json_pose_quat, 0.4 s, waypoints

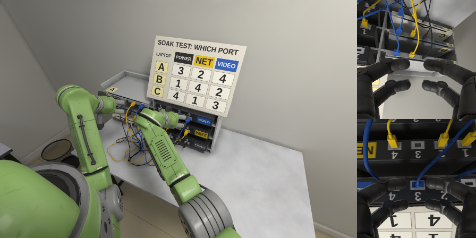R 616 283 1043, 82 0 -57, 0 100 0, 26, tips 18 -22 131, 18 21 131, -18 20 131, -18 -20 130. L 495 522 1110, 70 25 -66, -34 94 0, 18, tips 18 17 130, 18 -17 130, -18 -16 131, -18 17 131. Base. Head 25 41. Camera 110 39 1531, 68 31 -66, 42 -91 0
{"right": {"position": [0.616, 0.283, 1.043], "rotation": [0.464, 0.002, 0.886, 0.002], "gripper": 0.026, "thumb": [0.018, -0.022, 0.131], "index": [0.018, 0.021, 0.131], "middle": [-0.018, 0.020, 0.131], "ring": [-0.018, -0.020, 0.130]}, "left": {"position": [0.495, 0.522, 1.110], "rotation": [0.404, -0.159, 0.898, 0.070], "gripper": 0.018, "thumb": [0.018, 0.017, 0.130], "index": [0.018, -0.017, 0.130], "middle": [-0.018, -0.016, 0.131], "ring": [-0.018, 0.017, 0.131]}, "base": [0.000, 0.000, 0.000], "head": [0.434, 0.721]}

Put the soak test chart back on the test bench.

{"right": {"position": [0.553, 0.280, 1.079], "rotation": [0.409, -0.005, 0.912, 0.006], "gripper": 0.025, "thumb": [0.018, -0.021, 0.130], "middle": [-0.018, 0.019, 0.131]}, "left": {"position": [0.495, 0.520, 1.111], "rotation": [0.406, -0.154, 0.898, 0.066]}, "head": [0.433, 0.722]}
